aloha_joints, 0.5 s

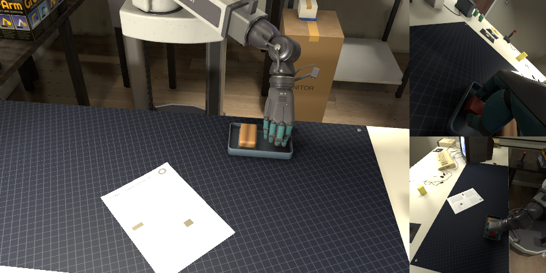R joints -49 80 44 -32 -58 61, 499 407 30, 0 0 -100, 100 0 0, 25, tips 15 25 122, 21 65 123, 3 65 123, -13 58 120, -28 60 108. Torso joints 561. Camera 1291 281 725, -74 -8 -67, -11 99 0
[-0.857, 1.400, 0.044, -0.565, -1.018, 1.069, 0.27, 0.015, 0.025, 0.122, 0.021, 0.065, 0.123, 0.003, 0.065, 0.123, -0.013, 0.058, 0.120, -0.028, 0.060, 0.108, 0.561]

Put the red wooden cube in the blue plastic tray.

[-0.857, 1.393, 0.046, -0.567, -1.012, 1.073, 0.11, 0.016, 0.044, 0.116, 0.020, 0.055, 0.121, 0.004, 0.058, 0.121, -0.013, 0.058, 0.120, -0.028, 0.060, 0.108, 0.561]
